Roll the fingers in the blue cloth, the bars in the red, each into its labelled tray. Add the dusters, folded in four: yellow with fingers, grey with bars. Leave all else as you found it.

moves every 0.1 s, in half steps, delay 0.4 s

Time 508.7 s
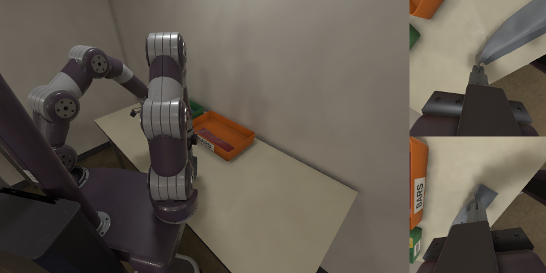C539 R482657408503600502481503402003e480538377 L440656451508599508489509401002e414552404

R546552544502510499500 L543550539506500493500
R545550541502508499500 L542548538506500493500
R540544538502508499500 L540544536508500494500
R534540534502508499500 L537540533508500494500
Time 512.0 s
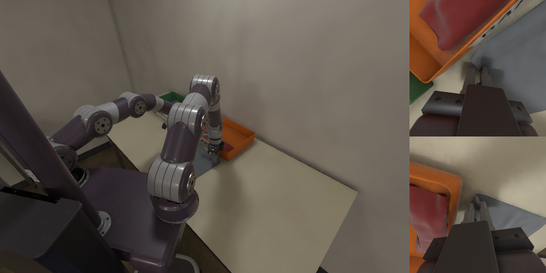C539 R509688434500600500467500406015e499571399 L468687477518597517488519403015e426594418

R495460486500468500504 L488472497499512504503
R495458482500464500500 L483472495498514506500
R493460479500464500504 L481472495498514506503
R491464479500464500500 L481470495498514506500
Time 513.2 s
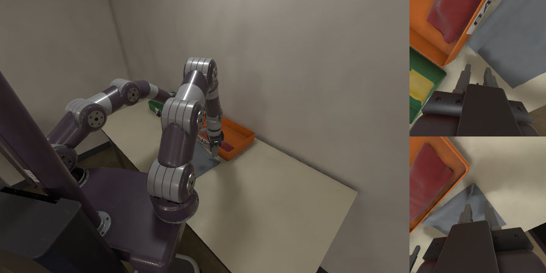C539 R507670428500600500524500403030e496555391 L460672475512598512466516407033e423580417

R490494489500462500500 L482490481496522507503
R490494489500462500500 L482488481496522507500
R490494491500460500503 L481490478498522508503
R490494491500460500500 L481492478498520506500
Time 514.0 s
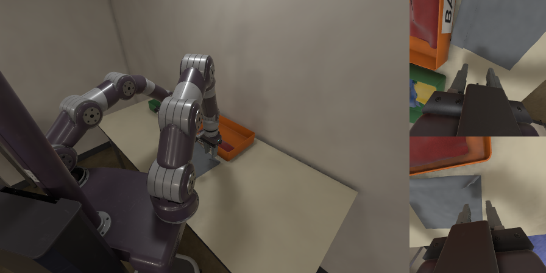C539 R503668424500600500574501432037e494551389 L454668469506600505438508422045e422573415

R490498489500462500500
R490498489500460500500
R490498491500462500500
R490498491500462500500
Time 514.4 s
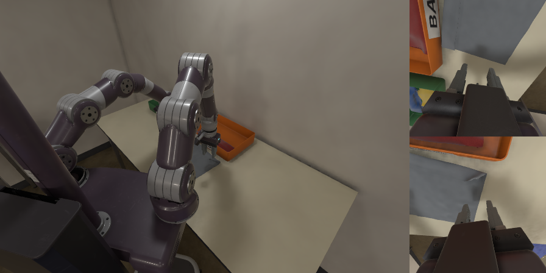C539 R502668423500600500590501455040e493550388 L451668465503600503428504431048e421570414

R490498491501462498503
R488498491501462498500
R486498490500462500500
R486498490500462500500
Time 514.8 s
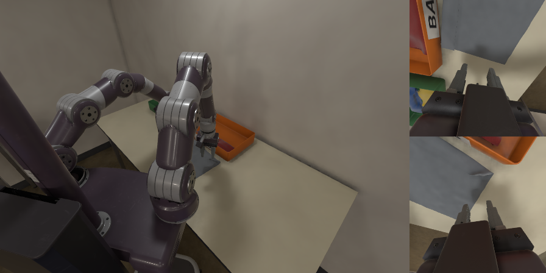C539 R500668421499600500598501482040e492550387 L451668465503600503428504431048e421570414

R486498490500462500500
R488498491500462500500
R490498491500462500503
R489498493500464500500
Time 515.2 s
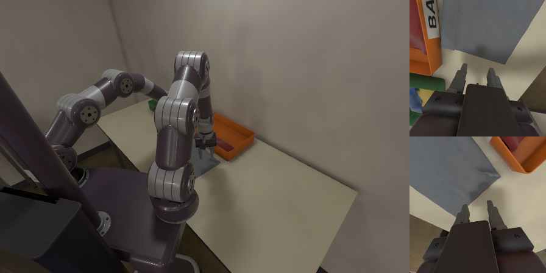C539 R498668419500600500599500511043e490549387 L451668465503600503428504431048e421570414

R491498494500462500500
R491498494500462500500
R493498496500462500500
R495498497500462500500
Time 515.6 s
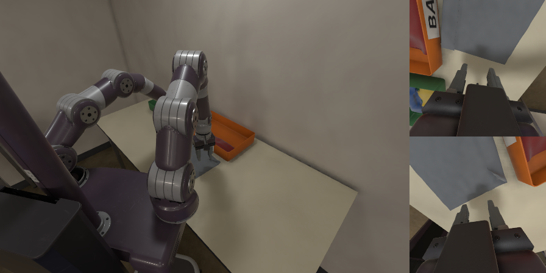C539 R495668418500600500591500541046e489548386 L451668465503600503428504431048e421570414

R497498497500470500505
hold
hold
R499498498500500500497
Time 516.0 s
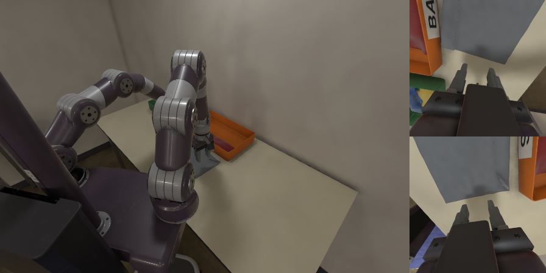C539 R494668417500600500579500562046e488548386 L451668465503600503428504431048e421570414

hold
hold
hold
hold
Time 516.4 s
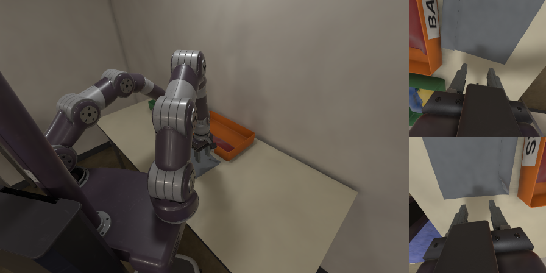C539 R494668417500600500572500569051e488548386 L451668465503600503428504431048e421570414

hold
R503516503500504500500 L518516501498504501500
R508534508500510500500 L538536504498508501500
R511542513500512500500 L545546504497512503500
R509538513500510500500 L538542504499512504500
R506534508501510498500 L527536501499510502500
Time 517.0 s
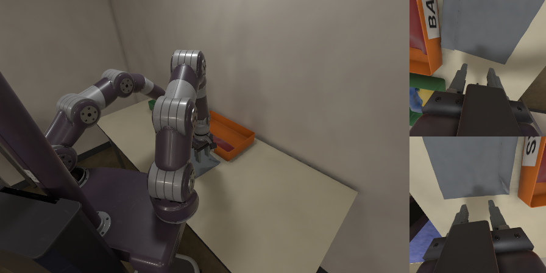C539 R494668417500600500572500569048e488548386 L451668465503600503428504431048e421570414

R503532503501510498500 L516532500500510500500
R500534500502508501500 L507532498
R500534500 L501532498500502500500
R501528498 L498526499
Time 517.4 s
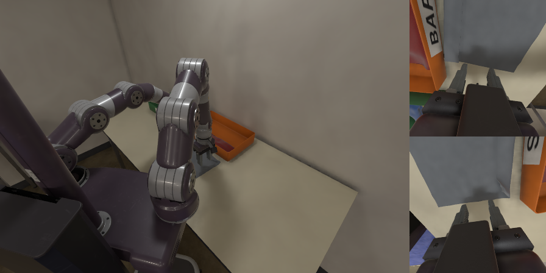C539 R496677420499600499577501563048e490555391 L460677466500600501422500437048e427582415

R501520498 L498520499
L498510499
L497502497
hold
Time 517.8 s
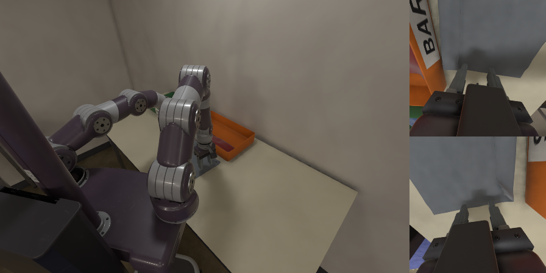C539 R497685420499600500580501560048e491562395 L462685466500600500420499440048e429592416

R498498499
hold
hold
R499508498 L502506501
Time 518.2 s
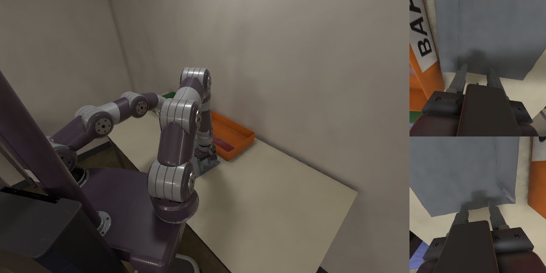C539 R497686420499600500580500560048e492563396 L462686466500600500420500440048e429593417

R497516497 L504514501
R499518498 L506518502
R499514498 L503514503
R499510498 L500510500
R499508498 L499508498
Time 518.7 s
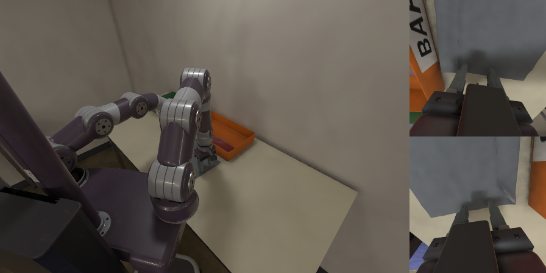C539 R497687420499600500580500560048e492564396 L462687466500600500420500440048e429594417

R499506498 L499504498
R499504498 L499502498
hold
hold
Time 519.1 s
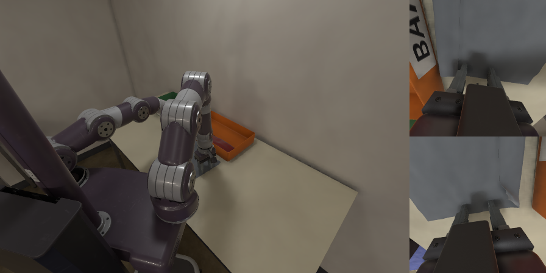C539 R497690420499600500580500560048e492567397 L463690467500600500420500440048e429598417

L496502499
R499502498500500500492 L496502499500500500493
hold
hold
hold
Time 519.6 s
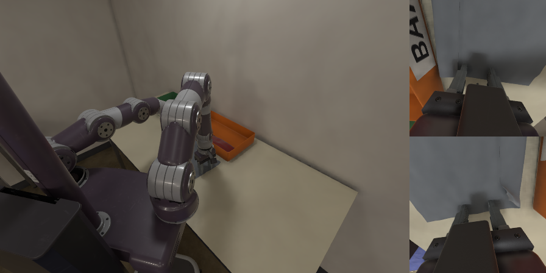C539 R497691420500600500580500560048e492567398 L463691467500600500420500440048e429599417

R499502498498500499494 L499500498500500500493
hold
R499502498500500500500
hold
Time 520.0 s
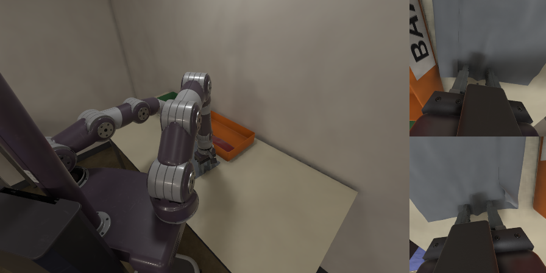C539 R497691420500600500580500560040e492567398 L463691467500600500420500440041e429599417

hold
hold
R499502498500500500494 L499502498500500500494
hold
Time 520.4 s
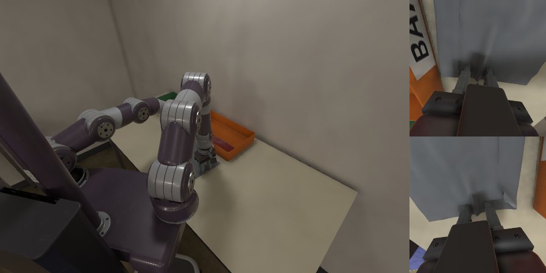C539 R497691420500600500580500560034e492567398 L463691467500600500420500440034e429599417

hold
hold
R499502498500500500493 L499500498500500500493
hold
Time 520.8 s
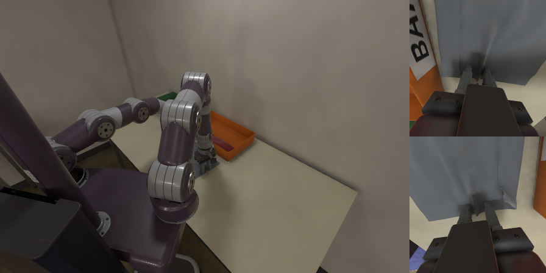C539 R497691420500600500580500560028e492567398 L463691467500600500420500440028e429599417

hold
hold
R499502498500500500494 L499500498501500498494
hold
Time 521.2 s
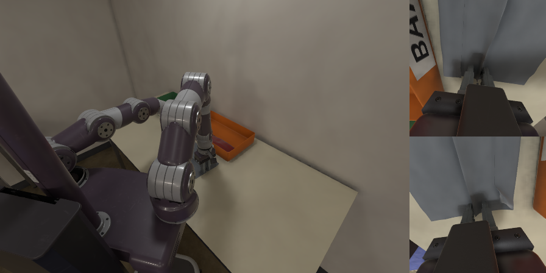C539 R497691420500600500580500560021e492567398 L463691467500600500420500440021e429599417

hold
hold
R499500498500500500494 L499500498498500499494
hold
hold
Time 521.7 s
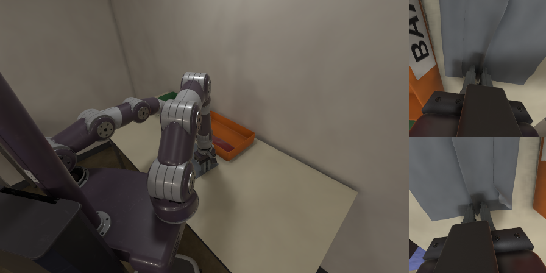C539 R497691420500600500580500560016e492567398 L463691467500600501420501440015e429599417

R499502498500500500497
hold
R498500499500500500505
hold
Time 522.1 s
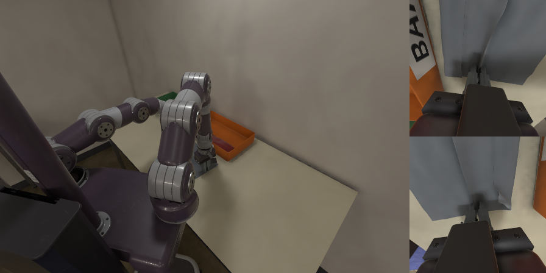C539 R497691420500600500580500560010e492567398 L463691467500600500420500440009e429599417

hold
R501500498500500500497 L499500498500500500497
hold
R498500499
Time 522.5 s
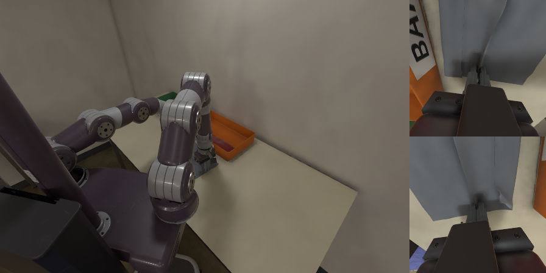C539 R497691420500600500580500560004e492567398 L463691467500600500420500440009e429599417

R498500499500500500504 L499500498500500500504
hold
R499500498500500500497
L499500498500500500495
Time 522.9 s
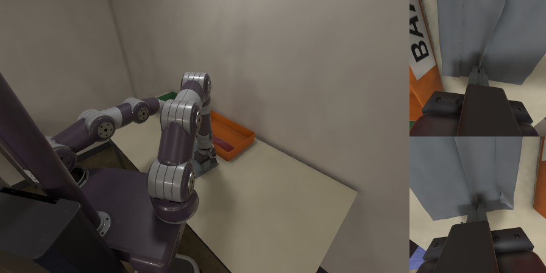C539 R497691420500600500580500560003e492567398 L463691467500600500420500440003e429599417

hold
hold
hold
R499486498 L497486497
R497474497 L493472496
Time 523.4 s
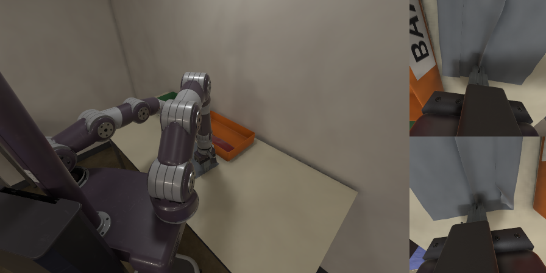C539 R497691420500600500580500560002e492567398 L463691467500600500420500440002e429599417

R495468495 L493466494
R495472495 L494472492
R497480497 L497478495
R498488499 L497486497
R498492499
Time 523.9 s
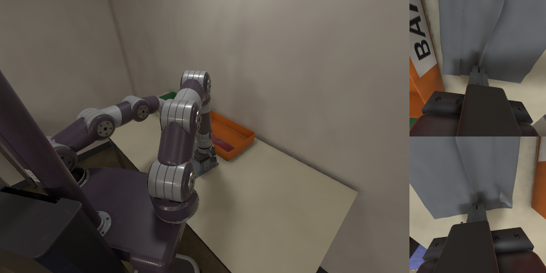C539 R496689420500600500580500560002e491565397 L462689467500600500420500440002e429596417

hold
L499498498
hold
hold
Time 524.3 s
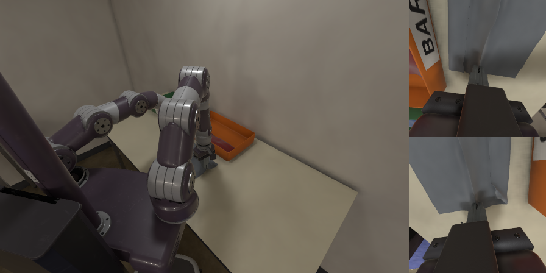C539 R496684419500600500580500560002e491562395 L462684466500600500420500440002e429591416

R497478497e500482500 L497476497502500499500e500506500
R495458497 L493454496503500495500
R491448494 L491444494506500493500
R492448492 L492448490505500495500
R494450492 L496452493503500497500
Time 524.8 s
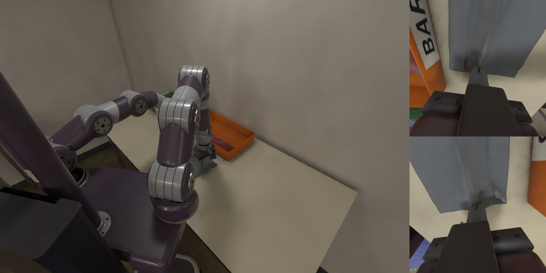C539 R496683419500600500580500560002e491560395 L462683466500600500420500440002e428591416

R494452492 L495454495503500497500
R493454494 L491456495503500497500
R491454494 L489454493503500497500
R489454493 L489452493503500497500
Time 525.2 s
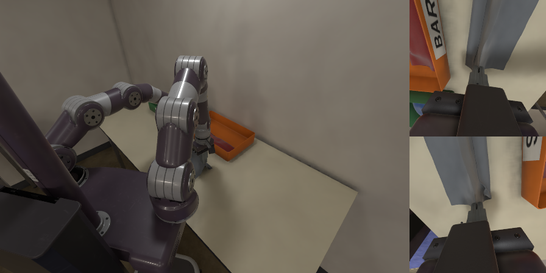C539 R495673418500600500580500560002e489553391 L461673465504600504420505440002e426582413

R492456492 L491454494503500495500
R493464494 L493464494503500495500
R497476497 L495474495503500497500
R499488498 L497486497
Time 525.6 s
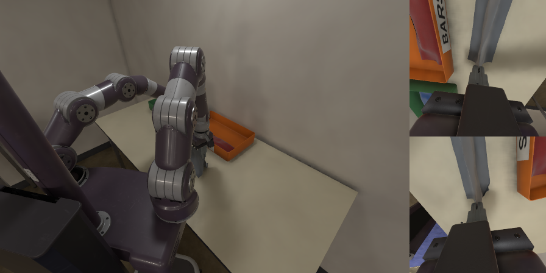C539 R493662417500600500580500560002e487544384 L459663464507600507421509440002e423570410

hold
hold
hold
hold
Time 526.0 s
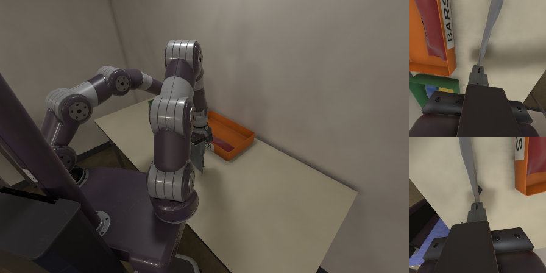C539 R492657416500600500580500560002e486540381 L458657464509599509421513440002e421565408

hold
hold
hold
hold
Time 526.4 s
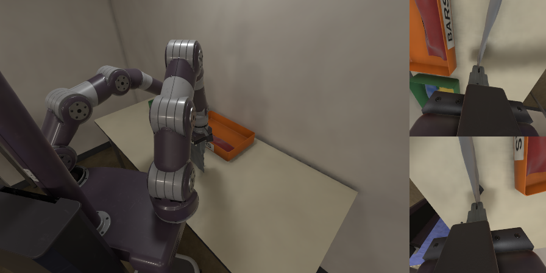C539 R493657416500600500580500560002e486540381 L458657464509599509421513440002e421565408

hold
hold
hold
hold
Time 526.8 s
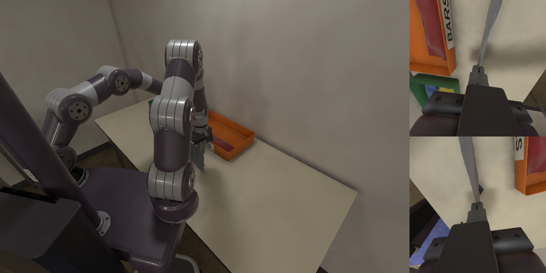C539 R493657416500600500580500560002e486540381 L458657464509599509421513440002e421565408

hold
R489504493 L490504491
R481512487 L480510482499500502500
R476518481 L473514478497500503500
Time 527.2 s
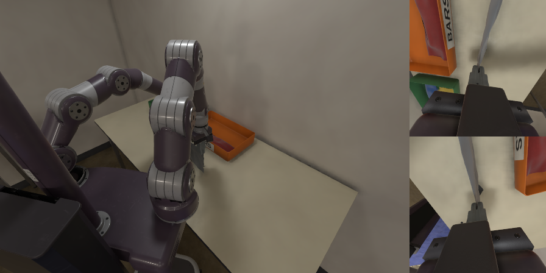C539 R493657416500600500580500560002e486540381 L458657464509599509421513440002e421565408

R474518481 L469516477497500503500
R474520481 L469518477497500503500
R472520480 L469520477497500503500
R471522478 L469522475495500505500
